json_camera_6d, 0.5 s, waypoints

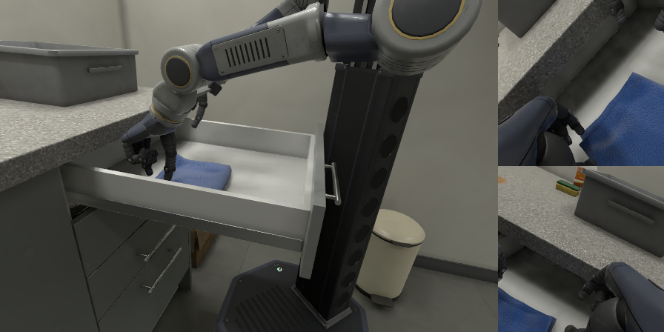R -164 -116 684, -21 97 13, -97 -22 6, 23, tips 15 21 125, 15 73 125, 6 43 74, -10 40 66, -22 39 60. L -188 12 554, -2 92 39, 88 19 -43, 21, tips 14 -22 124, 15 -72 126, 7 -43 74, -10 -41 66, -21 -39 59. Camera 1067, 7 -91 -41
{"right": {"position": [-0.164, -0.116, 0.684], "rotation": [-0.089, 0.115, -0.989, -0.974, -0.219, 0.062], "gripper": 0.023, "thumb": [0.015, 0.021, 0.125], "index": [0.015, 0.073, 0.125], "middle": [0.006, 0.043, 0.074], "ring": [-0.010, 0.040, 0.066], "little": [-0.022, 0.039, 0.060]}, "left": {"position": [-0.188, 0.012, 0.554], "rotation": [0.467, -0.335, 0.818, 0.884, 0.194, -0.425], "gripper": 0.021, "thumb": [0.014, -0.022, 0.124], "index": [0.015, -0.072, 0.126], "middle": [0.007, -0.043, 0.074], "ring": [-0.010, -0.041, 0.066], "little": [-0.021, -0.039, 0.059]}}

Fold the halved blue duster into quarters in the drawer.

{"right": {"position": [-0.164, -0.116, 0.684], "rotation": [-0.089, 0.114, -0.989, -0.974, -0.219, 0.062], "gripper": 0.023, "thumb": [0.015, 0.020, 0.124], "index": [0.015, 0.073, 0.125], "middle": [0.006, 0.044, 0.074], "ring": [-0.010, 0.040, 0.066], "little": [-0.021, 0.039, 0.060]}, "left": {"position": [-0.197, 0.031, 0.558], "rotation": [0.467, -0.335, 0.818, 0.884, 0.198, -0.423], "gripper": 0.021, "thumb": [0.014, -0.022, 0.124], "index": [0.015, -0.072, 0.126], "middle": [0.007, -0.043, 0.075], "ring": [-0.010, -0.041, 0.066], "little": [-0.021, -0.039, 0.059]}}
